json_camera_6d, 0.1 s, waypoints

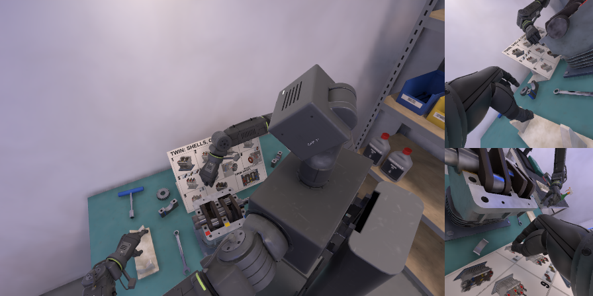R -47 156 1013, -1 67 74, -54 62 -57, 0, tips 12 33 105, 14 41 105, 5 37 54, -9 36 48, -18 35 44. L -285 338 865, 18 25 95, -22 95 -21, 39, tips 12 -4 104, 13 -74 106, 5 -37 62, -8 -33 55, -18 -33 50. Base. Camera 976, -4 -70 -72
{"right": {"position": [-0.047, 0.156, 1.013], "rotation": [0.840, 0.404, -0.361, -0.542, 0.620, -0.567], "gripper": 0.000, "thumb": [0.012, 0.033, 0.105], "index": [0.014, 0.041, 0.105], "middle": [0.005, 0.037, 0.054], "ring": [-0.009, 0.036, 0.048], "little": [-0.018, 0.035, 0.044]}, "left": {"position": [-0.285, 0.338, 0.865], "rotation": [0.959, 0.172, -0.226, -0.220, 0.952, -0.212], "gripper": 0.039, "thumb": [0.012, -0.004, 0.104], "index": [0.013, -0.074, 0.106], "middle": [0.005, -0.037, 0.062], "ring": [-0.008, -0.033, 0.055], "little": [-0.018, -0.033, 0.050]}, "base": [0.000, 0.000, 0.000]}

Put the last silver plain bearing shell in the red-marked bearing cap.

{"right": {"position": [-0.015, 0.202, 1.049], "rotation": [0.836, 0.410, -0.365, -0.549, 0.617, -0.563], "gripper": 0.001, "thumb": [0.014, 0.042, 0.102], "index": [0.015, 0.035, 0.103], "middle": [0.005, 0.037, 0.055], "ring": [-0.008, 0.035, 0.049], "little": [-0.018, 0.035, 0.044]}, "left": {"position": [-0.285, 0.339, 0.866], "rotation": [0.959, 0.169, -0.225, -0.218, 0.953, -0.212], "gripper": 0.039, "thumb": [0.013, -0.004, 0.105], "index": [0.013, -0.075, 0.106], "middle": [0.005, -0.037, 0.062], "ring": [-0.008, -0.033, 0.055], "little": [-0.017, -0.033, 0.049]}, "base": [0.000, 0.000, 0.001]}
